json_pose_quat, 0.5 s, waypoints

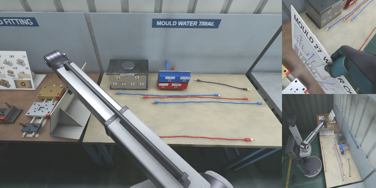R 585 604 237, -1 59 -81, 19 -79 -58, 0, tips 16 43 122, 20 56 121, 4 52 123, -12 47 117, -27 53 107. Base. Camera 32 175 822, 66 1 -75, 2 -100 0
{"arm": {"position": [0.585, 0.604, 0.237], "rotation": [0.310, -0.946, -0.094, -0.027], "gripper": 0.000, "thumb": [0.016, 0.043, 0.122], "index": [0.020, 0.056, 0.121], "middle": [0.004, 0.052, 0.123], "ring": [-0.012, 0.047, 0.117], "little": [-0.027, 0.053, 0.107]}, "base": [0.000, 0.000, 0.000]}

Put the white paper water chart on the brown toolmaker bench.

{"arm": {"position": [0.585, 0.603, 0.235], "rotation": [0.310, -0.946, -0.093, -0.026], "thumb": [0.016, 0.043, 0.121], "index": [0.021, 0.057, 0.121], "middle": [0.004, 0.053, 0.123], "ring": [-0.012, 0.048, 0.118]}, "base": [0.000, 0.001, 0.000]}
